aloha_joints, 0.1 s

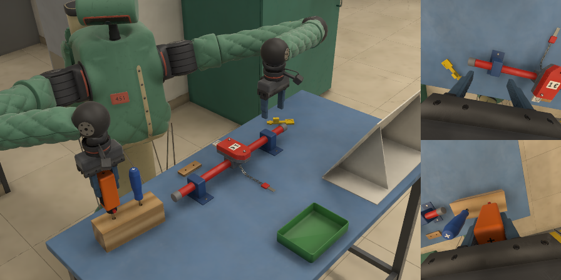R joints 108 53 -90 109 -75 99 -133, 712 -256 178, 0 1 -100, 18 -98 -1, 42. L joints 109 73 -89 128 -74 101 -106, 559 363 146, 0 0 -100, 30 -95 0, 74. Torso joints 455. Base. Camera 1709 -429 959, -75 36 -56, 46 89 -5
[1.904, 1.278, -1.553, 2.234, -1.289, 1.767, -1.847, 0.67, 1.891, 0.923, -1.576, 1.900, -1.306, 1.733, -2.327, 0.38, 0.455, 0.000, 0.000, 0.000]

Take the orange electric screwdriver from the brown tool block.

[1.905, 1.278, -1.553, 2.235, -1.289, 1.767, -1.847, 0.67, 1.915, 0.912, -1.552, 1.877, -1.279, 1.773, -2.338, 0.29, 0.455, 0.000, 0.000, 0.000]
